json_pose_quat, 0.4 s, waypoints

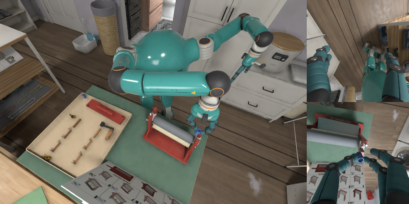R 536 -28 266, 9 5 -99, 53 84 9, 19, tips 0 -8 145, 12 37 147, -12 20 149. L 240 420 182, 0 0 -100, 42 -91 0, 126, tips 0 75 145, 12 -74 147, -12 -74 147. Base. Camera 725 -290 782, -55 19 -81, 27 96 5
{"right": {"position": [0.536, -0.028, 0.266], "rotation": [0.039, 0.280, 0.958, 0.036], "gripper": 0.019, "thumb": [0.000, -0.008, 0.145], "index": [0.012, 0.037, 0.147], "middle": [-0.012, 0.020, 0.149]}, "left": {"position": [0.240, 0.420, 0.182], "rotation": [0.001, 0.976, 0.217, 0.000], "gripper": 0.126, "thumb": [0.000, 0.075, 0.145], "index": [0.012, -0.074, 0.147], "middle": [-0.012, -0.074, 0.147]}, "base": [0.000, 0.000, 0.000]}

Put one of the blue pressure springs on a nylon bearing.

{"right": {"position": [0.543, -0.011, 0.246], "rotation": [0.040, 0.280, 0.958, 0.038], "gripper": 0.004, "thumb": [0.000, -0.003, 0.142], "index": [0.012, 0.038, 0.147], "middle": [-0.012, 0.012, 0.147]}}
